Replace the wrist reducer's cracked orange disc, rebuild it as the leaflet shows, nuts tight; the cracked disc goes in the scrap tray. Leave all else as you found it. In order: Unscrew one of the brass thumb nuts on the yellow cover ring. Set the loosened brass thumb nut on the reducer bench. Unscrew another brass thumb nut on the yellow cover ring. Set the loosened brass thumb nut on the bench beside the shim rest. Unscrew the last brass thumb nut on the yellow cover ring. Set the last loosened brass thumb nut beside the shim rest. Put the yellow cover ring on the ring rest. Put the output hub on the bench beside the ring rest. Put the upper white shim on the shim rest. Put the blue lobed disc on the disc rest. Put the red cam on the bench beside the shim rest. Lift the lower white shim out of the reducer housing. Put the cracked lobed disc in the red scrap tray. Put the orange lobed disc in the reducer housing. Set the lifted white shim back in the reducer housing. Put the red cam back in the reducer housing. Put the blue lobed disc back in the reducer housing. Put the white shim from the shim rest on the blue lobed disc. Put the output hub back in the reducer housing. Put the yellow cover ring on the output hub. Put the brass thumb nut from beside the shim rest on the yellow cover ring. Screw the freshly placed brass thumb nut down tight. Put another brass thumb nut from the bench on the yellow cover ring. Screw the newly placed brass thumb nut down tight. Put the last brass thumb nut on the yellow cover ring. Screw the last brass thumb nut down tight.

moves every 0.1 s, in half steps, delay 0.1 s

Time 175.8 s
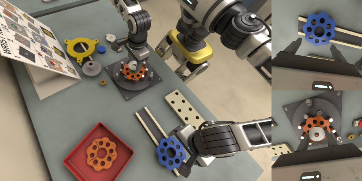C562 R505621347500600500445500583053e473558411 L549627260500600500443500582099e619565276

R498512500
R500512500
R500512500
R500510500
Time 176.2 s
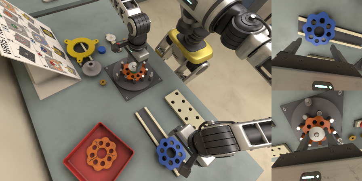C562 R505624347500600500445500583053e473559411 L549627260500600500443500582099e619565276

R500510500
R500510500
R500510500
R500510500
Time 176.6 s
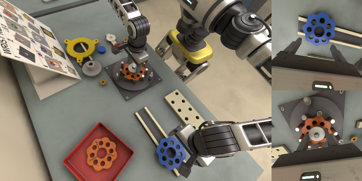C562 R505626347500600500445500583053e473561411 L549627260500600500443500582099e619565276

R500510500
R500510500
R500512500
R500512500
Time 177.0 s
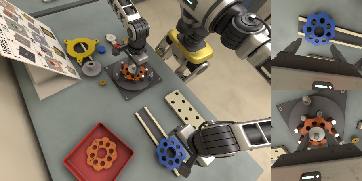C562 R505629347500600500445500583053e473562410 L549627260500600500443500582099e619565276

R500510500
R500510500
R500508500
hold
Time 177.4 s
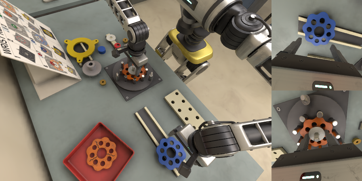C562 R505631347500600500445500583053e473563410 L549627260500600500443500582099e619565276

hold
R500500500500500500512
hold
hold
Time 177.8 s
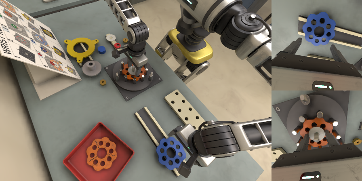C562 R505631347500600500445500583065e473563410 L549627260500600500443500582099e619565276

hold
R500488500
R500466500
R500446502
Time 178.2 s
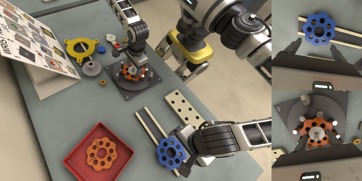C562 R505628347500600500445500583065e473561411 L549627260500600500443500582099e619565276

R499432504
R488436524500500500486e491460529
R471452557e480466561
R457472580
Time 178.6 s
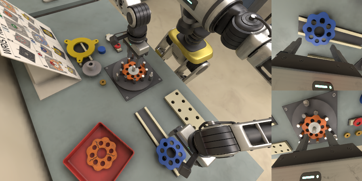C562 R502615353500600500445500583051e470553418 L549627260500600500443500582099e619565276

R453490590
R450498593
R450500593
R452506592
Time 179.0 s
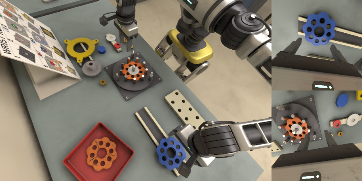C562 R491613374500600499445501583051e466554442 L549627260500600500443500582099e619565276

R453516590
R463534572
R478554542502502500500e505522542
R490556518e501522513
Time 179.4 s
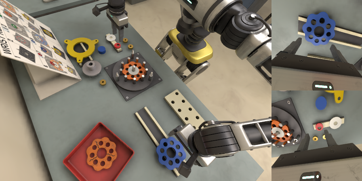C562 R484620389500600499445500583051e467558459 L549627260500600500443500582099e619565276

R496542507e500518502
R500526502
R500510500500500500500
hold
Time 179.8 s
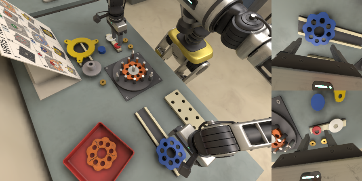C562 R483627390500600500445500584051e467561459 L549627260500600500443500582099e619565275

hold
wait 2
R500514498
R500528498500498500500
R500530500
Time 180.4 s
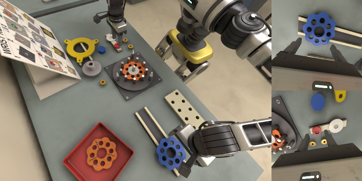C562 R483629390500600500445500583051e467562459 L549627260500600500443500582099e619565275

R500524502
R500520500
R500518500
hold
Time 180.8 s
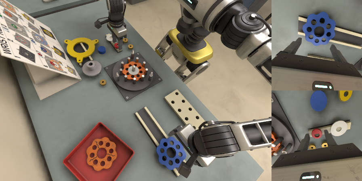C562 R483634390500600500444500583051e467565458 L549627260500600500443500582099e619565275

hold
R500500500500500500460
R500500500500500500460
R500500500500500500460
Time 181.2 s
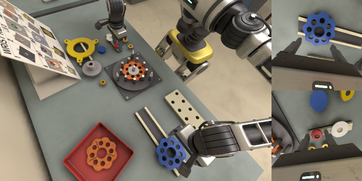C562 R483635390500600500444500583035e467565458 L549627260500600500443500582099e619565275

R500500500500500500490
R500500500500500500490
R500500500500500500490
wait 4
R500478500
R500452500
R500436500
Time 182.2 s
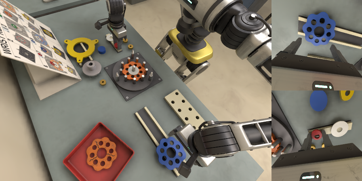C562 R483631390500600500444500583035e467563459 L549627260500600500443500582099e619565275

R501432494
R512430474e498460473
R526434450e494460443
R537460426e494470417
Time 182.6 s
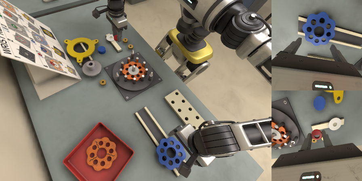C562 R485616386500600500444500583035e466555453 L549627260500600500443500582099e619565275

R543488411 L500500500
R546498408
R546500406
R546502408
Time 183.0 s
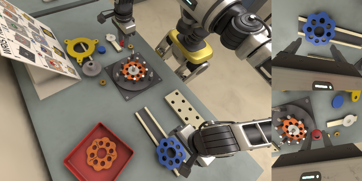C562 R494613367500600501444499583035e467553430 L549627260500600500443500582099e619566276

R545504412
R537518426
R527530445
R513534470
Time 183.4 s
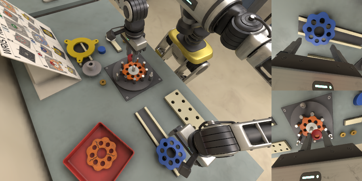C562 R504615349500600501444499583035e473555412 L549627260500600500443500582099e619566276

R505528489
R500516498
R498506500
hold
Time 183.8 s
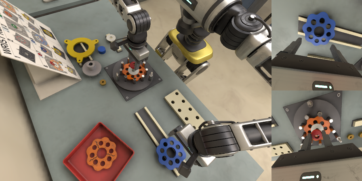C562 R505620346500600500444500583035e473557411 L549627260500600500443500582099e619566276

hold
hold
R500502502
R500506502
R500510502
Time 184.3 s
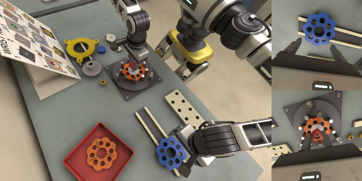C562 R504621347500600500444500583035e473558411 L549627260500600500443500582099e619566276

R500510500
R500510500
R500512500
R500512500
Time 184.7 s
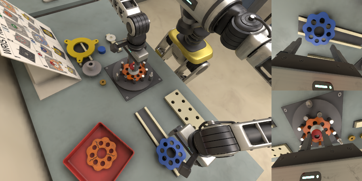C562 R504623347500600500444500583035e473559411 L549627260500600500443500582099e619566276

R500510500
R500510500
R500512500
R500510500
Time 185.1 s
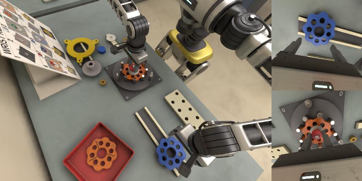C562 R504626347500600500444500583035e473560410 L549627260500600500443500582099e619566276

R500510500
R500510500
R500510500
R500512500
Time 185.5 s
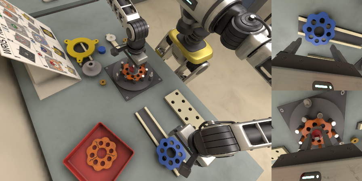C562 R504628347500600500444500583035e473561410 L549627260500600500443500582099e619566276

R500512500
R500508500
hold
hold
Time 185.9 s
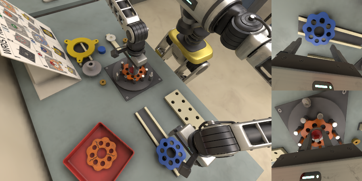C562 R504630347500600500444500583035e473562410 L549627260500600500443500582099e619566276

R500500500500500500515
hold
hold
hold
R500496500 L500502500
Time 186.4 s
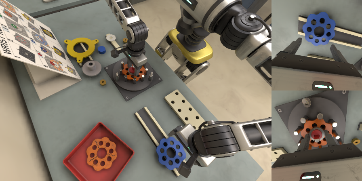C562 R504630347500600500444500583050e473562410 L549627260500600500443500582099e619566276

R500478500 L500514500
R500458500 L500528502500502500500
R497442503 L500530502
R493434513500500500515 L500526500
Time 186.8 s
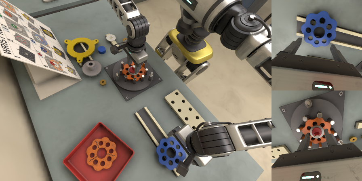C562 R504621347500600500444500583050e473558411 L549631261500600500444500583099e619566275

R478446542e486462544 L500522500
R464466570 L500516500
R454484586 L498508502
R451496589 L500502502500500500460
